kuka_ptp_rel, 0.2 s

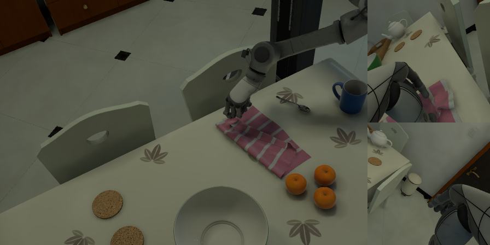R joints 111 31 -69 90 -103 93 -98, 552 104 401, 0 0 -100, 100 0 0, 104, tips 9 -10 133, 25 112 135, 7 113 135, -11 113 131. L joints 0 86 -32 123 29 -48 73, 504 495 49, 0 0 -100, -98 -21 0, 17, tips 16 -27 122, 17 -75 124, 7 -47 78, -11 -44 71. Torso joints 666. Camera 956 1273 1057, -20 -63 -75, -89 45 -13

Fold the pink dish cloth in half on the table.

R: PTP_REL {A1 0.01, A2 -0.08, A3 -0.02, A4 -0.13, A5 -0.01, A6 -0.01, A7 -0.07}
L: PTP_REL {A1 2.19, A2 -1.08, A3 -0.53, A4 1.49, A5 -0.70, A6 -6.59, A7 5.59}
L: GRIP(18.5)
L: SET_middle({middle_x 0.0, middle_y 0.1, middle_z 1.3})
